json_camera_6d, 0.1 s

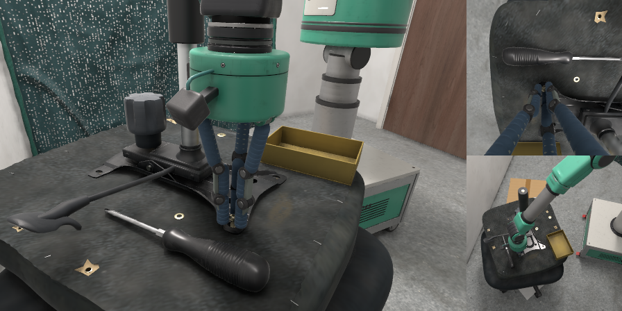R 0 74 372, -3 91 42, -97 7 -23, 11. Camera 829, 3 -90 -43
{"arm": {"position": [0.000, 0.074, 0.372], "rotation": [0.240, 0.418, -0.876, -0.970, 0.074, -0.231], "gripper": 0.011}}

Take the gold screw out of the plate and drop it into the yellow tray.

{"arm": {"position": [0.000, 0.074, 0.371], "rotation": [0.565, 0.366, -0.740, -0.825, 0.217, -0.522], "gripper": 0.000}}
